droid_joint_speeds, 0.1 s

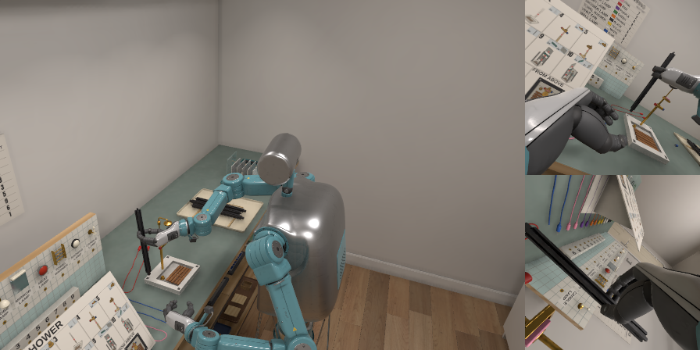R joints 90 -1 -96 92 -9 -56 4, 579 175 254, 100 1 -6, -1 100 -3, 10, tips 16 34 124, 21 59 125, 4 59 126. L joints -28 14 38 126 101 -53 11, 348 303 111, 36 -89 -26, -93 -38 0, 31, tips 15 -23 125, 21 -70 125, 4 -70 125. Torso joints 254. Base. Camera -190 1142 1125, 28 -85 -46, -94 -34 6

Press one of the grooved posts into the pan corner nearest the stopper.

[-0.10, 0.06, -0.06, 0.03, -0.17, 0.01, 0.03, 1.00, 0.000, 0.000, 0.000, 0.000, 0.000, 0.000, 0.000, 0.000, 0.000, 0.00, 0.00, 0.01, 0.00, 0.01, 0.00, -0.01, 0.68, 0.000, 0.000, 0.000, 0.000, 0.000, 0.000, 0.000, 0.000, 0.000, 0.000, 0.000, 0.000, 0.00]
